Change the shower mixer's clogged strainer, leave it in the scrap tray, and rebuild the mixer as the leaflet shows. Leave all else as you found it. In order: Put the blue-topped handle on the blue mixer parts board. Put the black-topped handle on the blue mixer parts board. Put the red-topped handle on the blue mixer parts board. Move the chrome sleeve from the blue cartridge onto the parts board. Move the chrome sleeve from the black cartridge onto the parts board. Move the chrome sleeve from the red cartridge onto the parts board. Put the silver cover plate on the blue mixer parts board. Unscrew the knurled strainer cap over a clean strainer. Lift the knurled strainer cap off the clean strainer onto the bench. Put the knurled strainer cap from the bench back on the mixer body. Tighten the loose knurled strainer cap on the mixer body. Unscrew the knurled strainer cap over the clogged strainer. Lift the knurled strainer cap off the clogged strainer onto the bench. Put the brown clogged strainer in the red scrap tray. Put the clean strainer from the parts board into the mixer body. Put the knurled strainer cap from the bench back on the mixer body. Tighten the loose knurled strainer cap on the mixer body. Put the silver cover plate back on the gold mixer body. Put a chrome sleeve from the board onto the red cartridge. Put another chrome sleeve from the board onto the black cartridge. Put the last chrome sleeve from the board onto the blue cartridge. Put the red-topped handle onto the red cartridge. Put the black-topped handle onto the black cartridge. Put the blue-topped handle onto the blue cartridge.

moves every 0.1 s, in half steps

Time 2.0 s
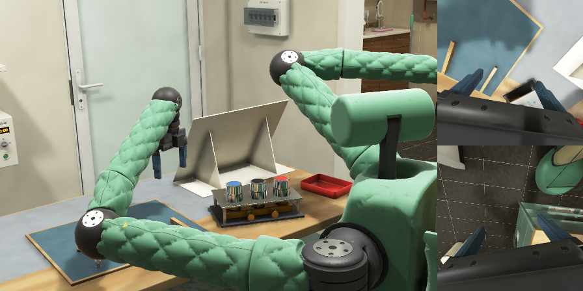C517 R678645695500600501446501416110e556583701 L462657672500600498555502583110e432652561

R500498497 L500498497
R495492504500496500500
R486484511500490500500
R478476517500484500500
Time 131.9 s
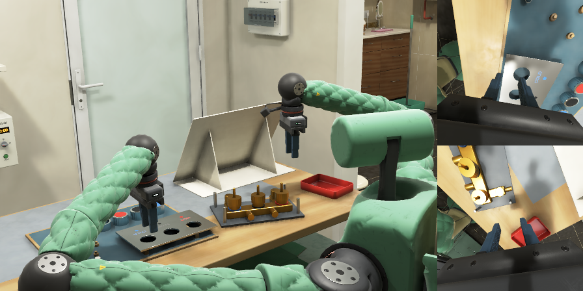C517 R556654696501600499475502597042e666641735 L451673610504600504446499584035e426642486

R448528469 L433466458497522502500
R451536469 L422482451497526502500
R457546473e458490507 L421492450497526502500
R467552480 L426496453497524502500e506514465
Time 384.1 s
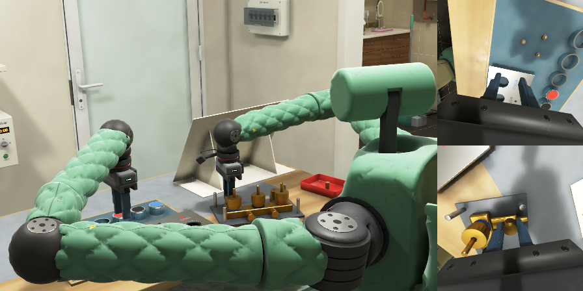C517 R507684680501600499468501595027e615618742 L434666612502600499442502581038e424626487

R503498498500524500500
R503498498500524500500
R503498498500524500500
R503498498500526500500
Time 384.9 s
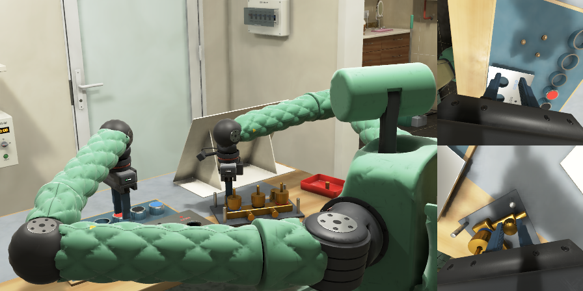C517 R507684679501600499502501600027e615618742 L434666612502600499442502581038e424626487

hold
hold
R502498499500500500500
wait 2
R502498499500506500500
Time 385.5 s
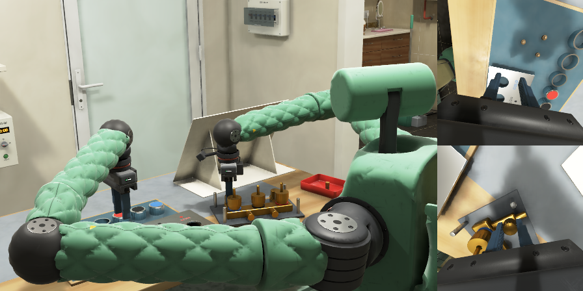C517 R507684679501600499497501600027e615619742 L434666612502600499442502581038e424626487

R502498499500512500500
R502498499500522500500
R502498499500532500500
R502498499500540500500e492496499
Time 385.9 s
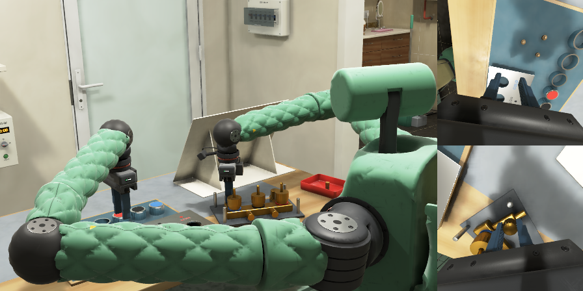C517 R507684679501600499511501599027e615619742 L434666612502600499442502581038e424626487

R502498499500544500500
R502498499500546500500
R502498499500546500500
R502498499500546500500
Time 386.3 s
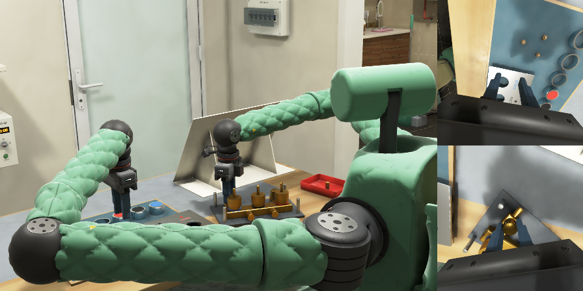C517 R507684679501600499542501591027e615618742 L434666612502600499442502581038e424626487

R502498499500546500500e492496499
R502498499500546500500
R502498499500546500500
R502498499500538500500
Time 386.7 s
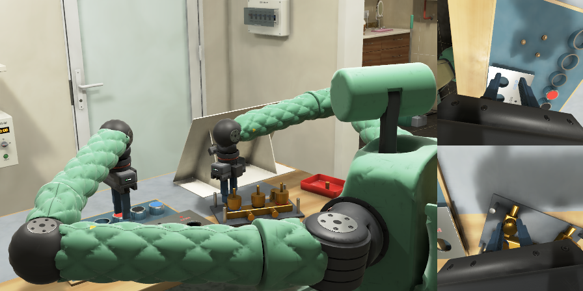C517 R507684678500600498569501573027e615617742 L434666612502600499442502581038e424626487

R502498499500528500500
R502498499500520500500
R502498499500516500500
R502498499500516500500
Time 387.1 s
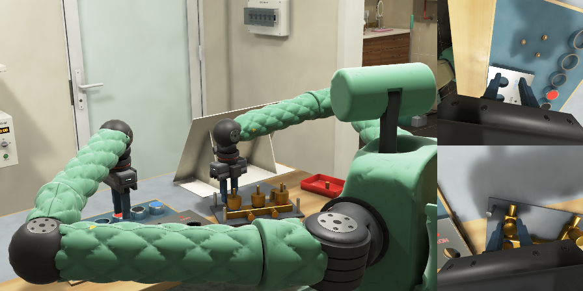C517 R507684678500600498579501561027e615617742 L434666612502600499442502581038e424626487

R502498499500516500500
R502498499500516500500
R502498499500516500500e492496499
R502498499500516500500
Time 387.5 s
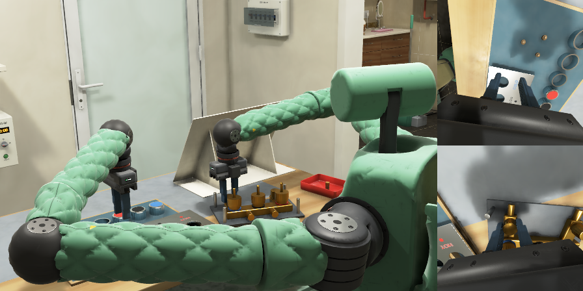C517 R507684678500600498585501553027e615616742 L434666612502600499442502581038e424626487

R502498499500514500500
R502498499500514500500
R502498499500514500500
R502498499502512499500
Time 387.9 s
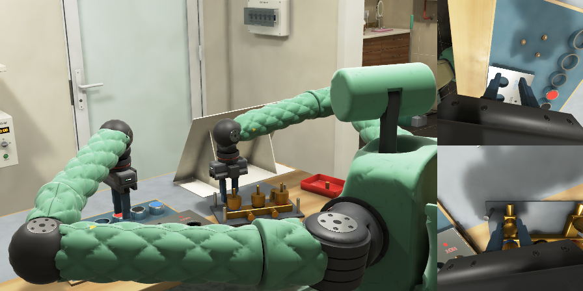C517 R507684678500600498589501546027e615616742 L434666612502600499442502581038e424626487

R502498499502510499500
R502498499500510500500
R502498499500510500500
R502498499500508500500
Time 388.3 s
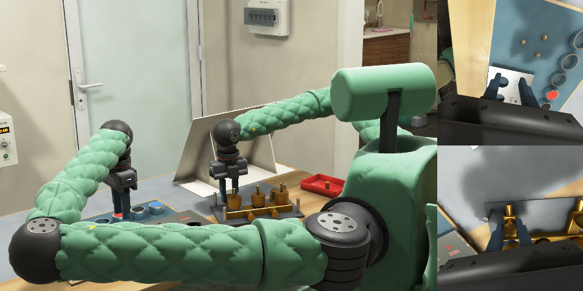C517 R507684678500600498592501540027e615616742 L434666612502600499442502581038e424626487

R502498499501508502500
hold
hold
R502498499500502500514
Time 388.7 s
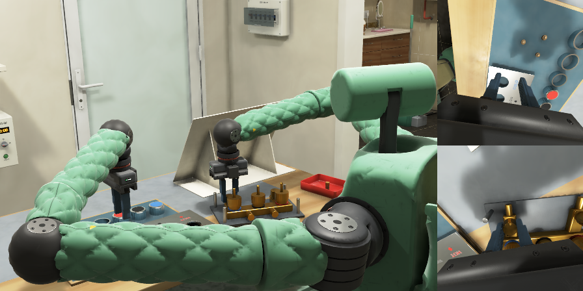C517 R507684678499600498593501538027e615616742 L434666612502600499442502581038e424626487

R502498499500502500513
hold
hold
hold
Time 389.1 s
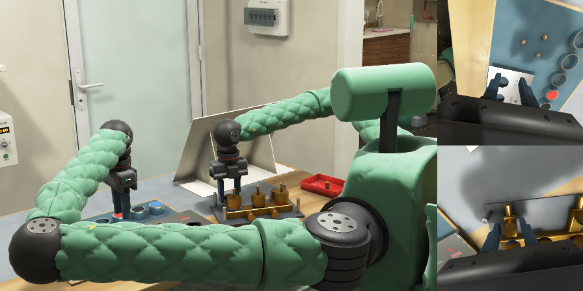C517 R507684678499600498593501537040e615616742 L434666612502600499442502581038e424626487

R500488497
R500476497
R500462497
R502452499
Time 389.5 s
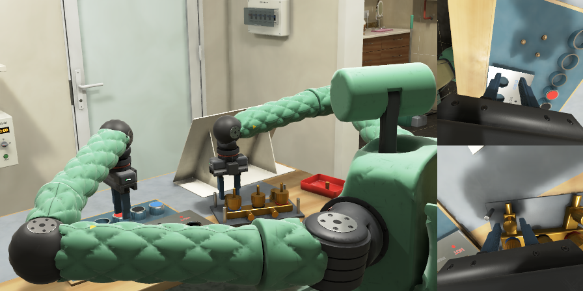C517 R507680678499600498593501537040e615614742 L434666612502600499442502581038e424626487

R502444499e494478495
R502438499
R508434501
R520436507
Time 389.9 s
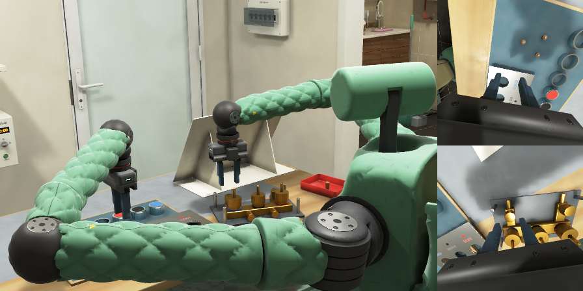C517 R507668678499600498593501537040e617610741 L434666612502600499442502581038e424625487

R540446520
R560466529502502499500 L502496499500500500508
R574482537500504500500e577514502 L508498501
R580490539500506500500 L518498504
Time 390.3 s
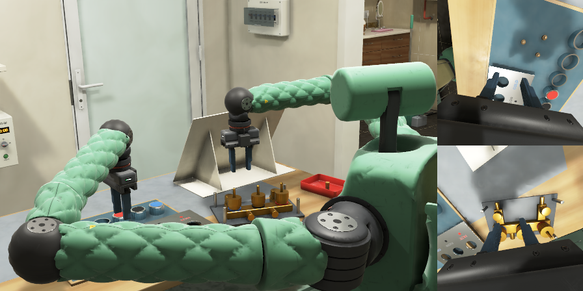C517 R518660684499600499594501535040e631610741 L434666612502600499442502581046e424625487

R583496540500506500500 L528500507
R582498541 L533500507
R583498542500504497500 L539502508
R580496542500506497500 L543502507
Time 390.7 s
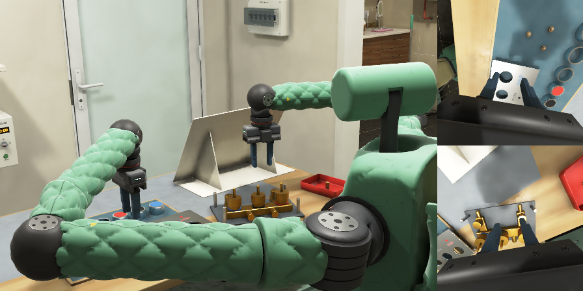C517 R535660693499600499595501532040e651617740 L441666614502600499441502581046e424625490

R584496541500506500500 L549504511
R583496540500506500500 L550504512
R584496541 L554504514
R580498539502504499500 L555504513
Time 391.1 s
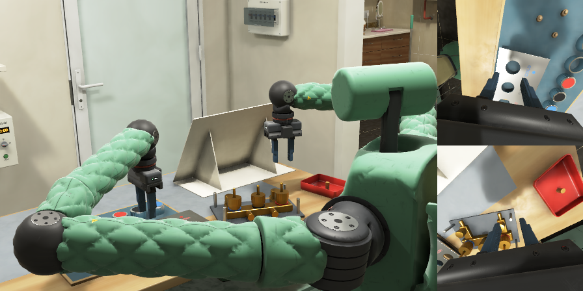C517 R552660702499600498596501528040e672627735 L451667617502600499442502581046e423625495

R579498538502506499500 L557506515
R575498536500506500500 L557508515
R571498534500504500500 L553516517e498502540
R570500532502504499500 L547524515
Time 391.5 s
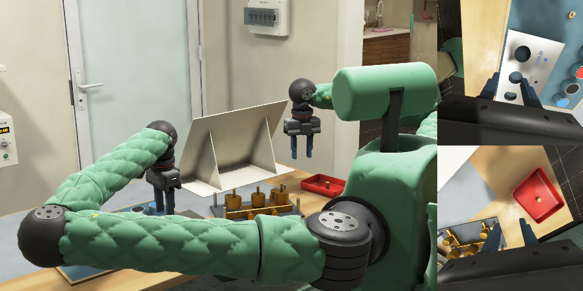C517 R568660710499600498597502525040e689636728 L463670621502600499441502581046e423625502

R566498530502504499500 L537534509
R562496528500504500500 L525540503
R553500523 L514542499
R543508517502502499500 L506538498
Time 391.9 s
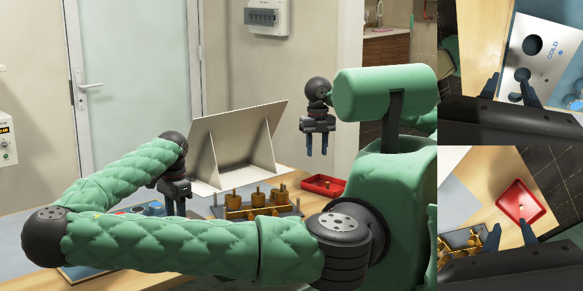C517 R581661717498600498597502522040e701643721 L469678622502600499442502581046e422629506

R527516509502502499500e517520487 L503530498
R512524503 L500524497e499514506
R504518499500502500500 L500514497
hold
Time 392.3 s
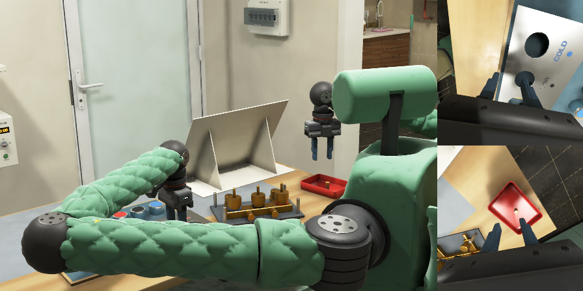C517 R585665718499600499598501521040e705646718 L469683622502600499442502581046e422631506

R500498497
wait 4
L500498497
hold
hold
L500502497
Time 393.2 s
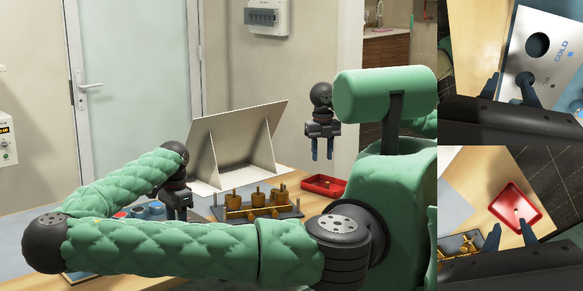C517 R585666718499600499598501521040e705646718 L469684622502600499442502581046e422631506

L500508497
L500514497
L502516499
L502512499
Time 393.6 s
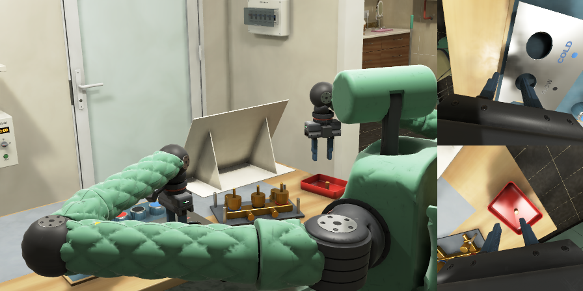C517 R585666718499600499598501521040e705646718 L469687622502600499442502581046e422633506

L500508497
hold
hold
L500498497500498500460
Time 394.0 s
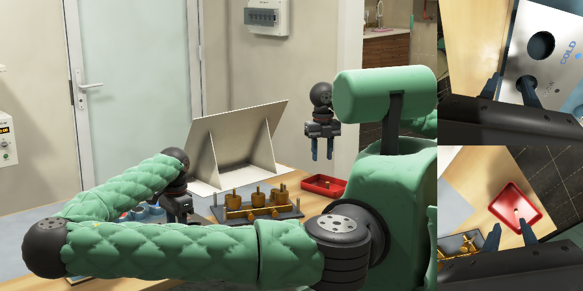C517 R585666718499600499598501521040e705646718 L469688622502600499442502581046e422634506

L500498497500498500460
L500498497500500500460
L500498497500500500490
L500498497501500502490
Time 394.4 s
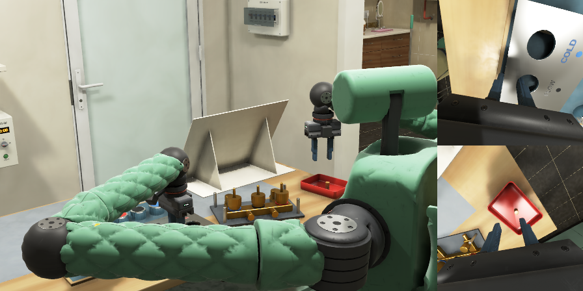C517 R585666718499600499598501521040e705646718 L469688622502600499441502581027e422634506

L500498497501500502490
hold
L500498497500500500500
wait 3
L502496499
hold
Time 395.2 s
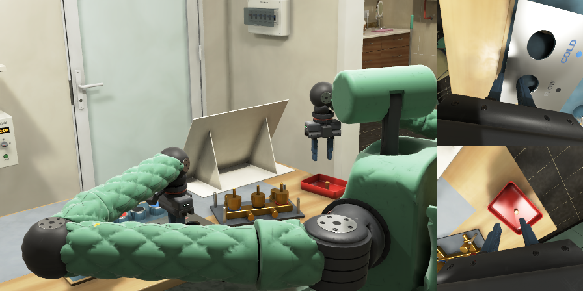C517 R585666718499600499598501521040e705646718 L469688622502600499441502581027e422634506

L500492497
L502490496
L500488497
L500488497
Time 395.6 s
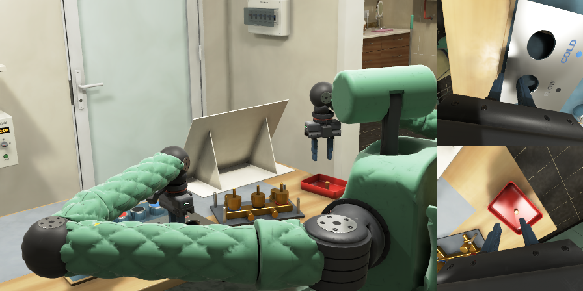C517 R585666718499600499598501521040e705646718 L469687622502600499441502581027e422633506

L499486498
L500486497
L502486499
L502490499
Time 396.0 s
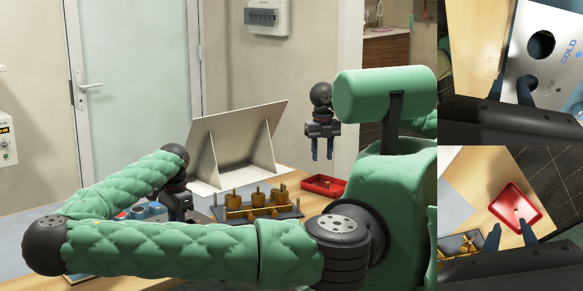C517 R585666718499600499598501521040e705646718 L469685622502600499441502581027e422632506

L500492497
hold
L500496497
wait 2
L499488498
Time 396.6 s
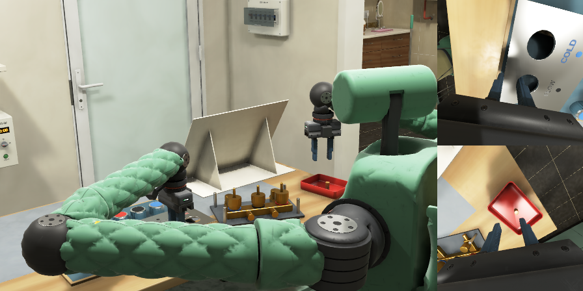C517 R585666718499600499598501521040e705646718 L469685622502600499441502581027e422632506

L499478498
L500470497
L503468498
L503464498
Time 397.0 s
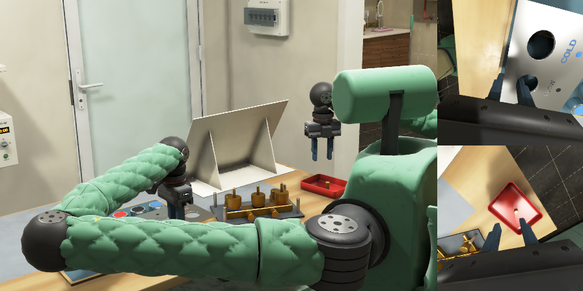C517 R585666718499600499598501521040e705646718 L469680622502600499441502581027e422630506

L500458497
L499454498e504478505
Re494496505 L500452497
L508450501501502502500
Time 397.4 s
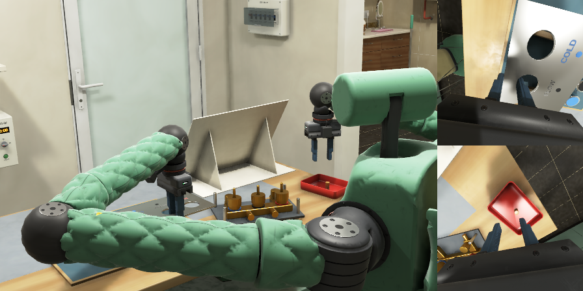C517 R585666718499600499598501521040e704647718 L469672622502600499441502581027e423625506

L515448506
L528460514500506500500
L539468521502510499500
L548480526502512499500
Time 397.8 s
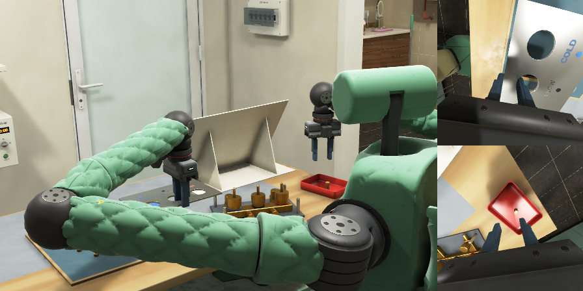C517 R585666718499600499598501521040e705646718 L474663625502600499444502583027e423620511

L553490530501512502500
L553494530501510502500
L554496531503512500500
L554498531502512499500
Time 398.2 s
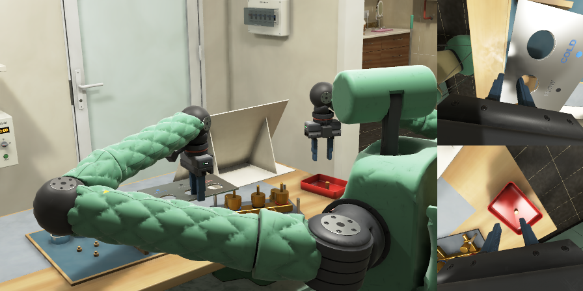C517 R585666718499600499598501521040e705646718 L485662632502600499452502588027e424619523

L553500533500512500500
L556498533500512500500
L557496532503512500500
L558496529503512500500
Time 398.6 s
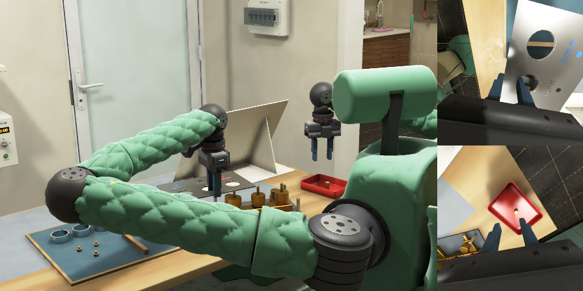C517 R585666718499600499598501521040e704646718 L496663640502600499460502591027e427618536

L558496529501512502500
L555496529500512500500e519494564
L555496529502512499500
L552496528502512499500
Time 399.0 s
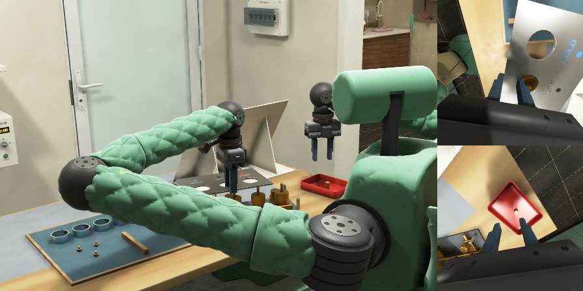C517 R585666718499600499598501521040e704646718 L508663646502600498468502595027e430616548

L550496529503510500500
L549496528501510502500
L545496526500510500500
L543496523502510499500
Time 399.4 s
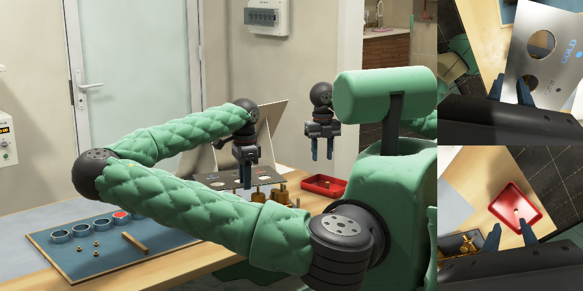C517 R585666718499600499598501521040e704646718 L518663653501600498475502597027e435615559

L540496522502508499500
L537496519
L533496517503502500500
L528502514
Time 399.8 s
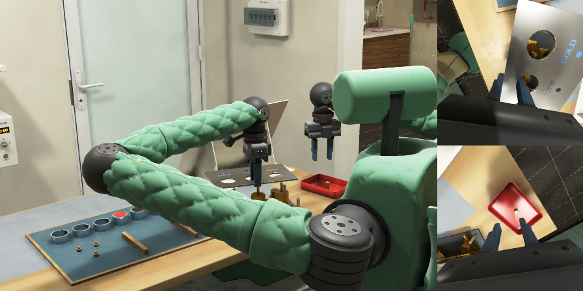C517 R585666718499600499598501521040e704646719 L526663657502600498479502598027e438615567

L523508510
L514514505
L506514501
L502508499500500500500
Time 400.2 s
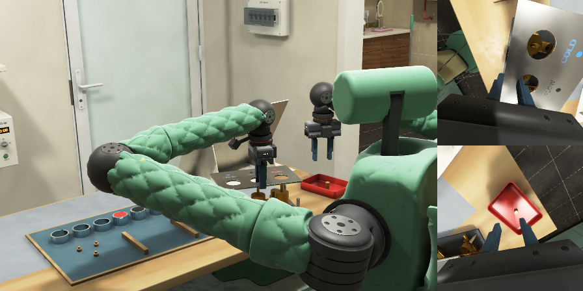C517 R585666718499600499598501521040e704646719 L529666659502600499479501598027e440617571

hold
hold
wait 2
L500498497
L502500499
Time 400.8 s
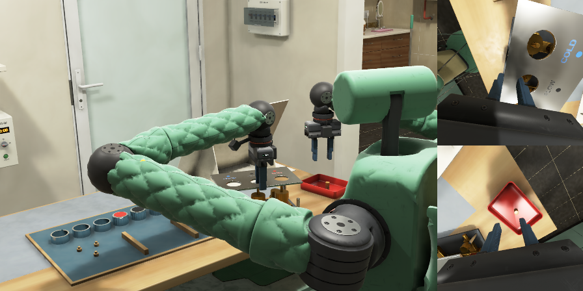C517 R585666718499600499598501521040e704646719 L529666659502600498479502598027e440617571

L502504499
L502506499
L500508497
L500508497
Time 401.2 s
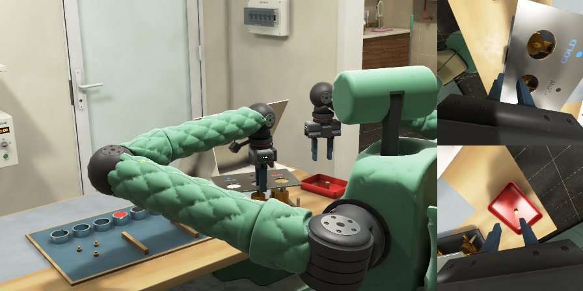C517 R585666718499600499598501521040e704646719 L529668660502600498479502598027e440618571

L500510497
L500512497
L500512497
L500512497
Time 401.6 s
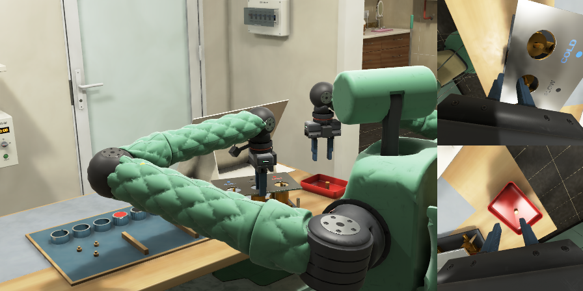C517 R585666718499600499598501521040e704646719 L529671660502600499479502598027e440620571

L502510496
L502510496
L500506497
L500504497
